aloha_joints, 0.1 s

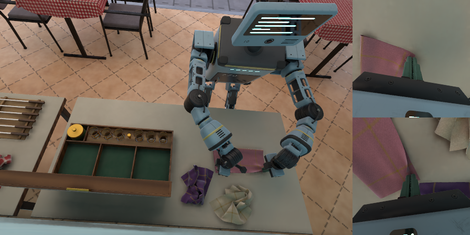R joints 118 10 -103 50 97 -80 -40, 650 -105 22, -1 0 -100, 99 -17 -1, 1. L joints 106 18 -78 61 76 -91 140, 639 148 21, -1 0 -100, 99 16 -1, 1. Torso joints 372. Base. Camera 928 -393 1022, -50 3 -86, -5 100 6
[1.857, 0.317, -1.361, 1.056, 1.320, -1.583, 2.448, 0.01, 2.056, 0.168, -1.790, 0.880, 1.701, -1.388, -0.698, 0.01, 0.372, 0.000, 0.000, 0.000]

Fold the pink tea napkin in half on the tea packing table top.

[1.853, 0.312, -1.361, 1.043, 1.317, -1.577, 2.450, 0.00, 2.051, 0.164, -1.790, 0.872, 1.697, -1.383, -0.701, 0.00, 0.372, 0.000, 0.000, 0.000]
